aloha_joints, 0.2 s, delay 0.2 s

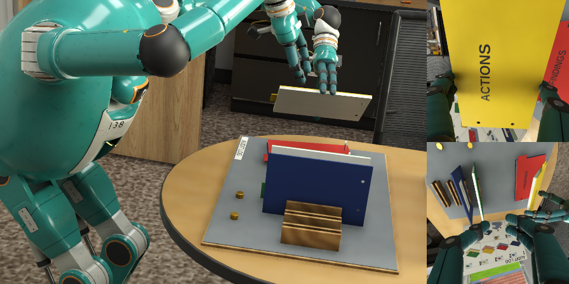R joints 124 45 -57 89 89 -90 -31, 561 25 1049, 30 29 -91, -29 94 20, 26, tips 0 -22 145, 12 21 147, -12 21 146. L joints 92 87 -60 100 -56 53 139, 572 199 926, 24 -67 -70, -28 65 -71, 126, tips 0 76 144, 12 -76 145, -12 -76 145. Torso joints 368. Base. Camera 971 -1397 1521, -36 84 -40, 91 42 6
[1.611, 1.510, -1.039, 1.748, -0.972, 0.926, 2.431, 1.00, 0.000, 0.076, 0.144, 0.012, -0.076, 0.145, -0.012, -0.076, 0.145, 2.171, 0.784, -0.994, 1.561, 1.557, -1.579, -0.540, 0.20, 0.000, -0.022, 0.145, 0.012, 0.021, 0.147, -0.012, 0.021, 0.146, 0.368, 0.000, 0.000, 0.000]

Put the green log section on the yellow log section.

[1.816, 1.420, -1.235, 1.721, -1.281, 1.255, 2.665, 0.95, 0.000, 0.038, 0.151, 0.012, -0.047, 0.152, -0.012, -0.044, 0.152, 2.115, 0.775, -1.121, 1.621, 1.403, -1.608, -0.509, 0.21, 0.000, -0.022, 0.145, 0.012, 0.021, 0.147, -0.012, 0.021, 0.146, 0.369, 0.000, 0.000, 0.000]
